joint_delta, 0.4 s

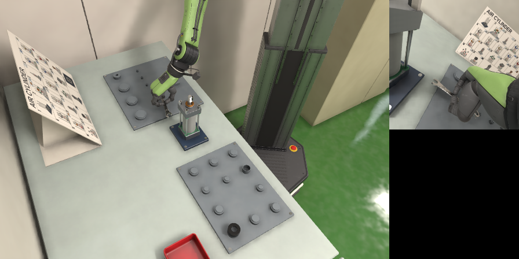R joints -30 43 83 -42 84, 253 -524 23, -2 0 -100, 52 -85 -1, 0, tips 18 36 106, 19 55 108, 6 45 64, -10 42 58. Torso joints 945. Base. Camera 1076 -363 881, -64 -3 -77, -8 100 3

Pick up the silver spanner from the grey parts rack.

R518480460532486501t499502499i501496497m500500500r500499501
